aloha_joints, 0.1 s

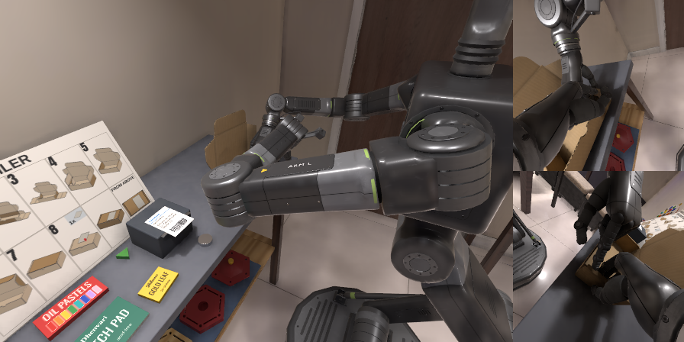R joints 54 38 -55 81 97 -75 -67, 479 -148 826, -1 7 -100, -9 99 7, 5, tips 16 39 123, 22 58 125, 4 58 125, -13 56 121, -28 54 108. L joints 73 17 -90 108 39 -63 53, 408 -95 863, 4 -4 -100, -70 71 -6, 0, tips 53 -74 95, 21 -107 123, 6 -40 64, -10 -38 59, -18 -31 63. Torso joints 285. Base. Camera 97 631 1364, 40 -74 -55, -88 -48 1
[1.271, 0.304, -1.567, 1.892, 0.683, -1.105, 0.923, 0.00, 0.053, -0.074, 0.095, 0.021, -0.107, 0.123, 0.006, -0.040, 0.064, -0.010, -0.038, 0.059, -0.018, -0.031, 0.063, 0.950, 0.663, -0.961, 1.407, 1.692, -1.311, -1.166, 0.05, 0.016, 0.039, 0.123, 0.022, 0.058, 0.125, 0.004, 0.058, 0.125, -0.013, 0.056, 0.121, -0.028, 0.054, 0.108, 0.285, 0.000, 0.000, 0.000]

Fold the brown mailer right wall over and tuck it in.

[1.272, 0.297, -1.572, 1.878, 0.696, -1.109, 0.916, 0.00, 0.054, -0.074, 0.095, 0.022, -0.113, 0.121, 0.006, -0.040, 0.064, -0.009, -0.038, 0.059, -0.018, -0.033, 0.060, 0.948, 0.657, -0.964, 1.401, 1.691, -1.310, -1.170, 0.00, 0.014, 0.054, 0.117, 0.021, 0.048, 0.122, 0.004, 0.055, 0.124, -0.012, 0.055, 0.120, -0.028, 0.055, 0.109, 0.284, 0.000, 0.000, 0.000]
